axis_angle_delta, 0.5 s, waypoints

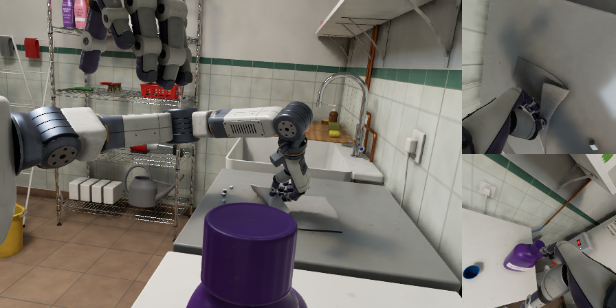R 537 72 1220, 0 0 -100, 100 0 0, 96, tips 15 -12 123, 21 106 124, 4 106 125, -13 107 122, -28 104 102. L 339 667 905, -70 16 -70, -69 -43 59, 1, tips 17 -39 124, 20 -55 125, 4 -55 124, -12 -50 122, -27 -52 110. Base. Camera 803 -118 1228, -60 76 -24, 77 63 7

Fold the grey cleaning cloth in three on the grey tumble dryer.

right position: 0.0 0.0 0.0
left position: 0.9 0.3 -0.1; rotation: 0.14 0.16 -0.98 3.7; gripper: 0.0; thumb: 0.1 -1.9 -0.8; index: -0.1 1.0 -0.4; middle: 0.0 0.5 -0.2; ring: 0.0 0.0 0.0; little: 0.0 0.0 0.0
base: 0.0 0.0 0.0
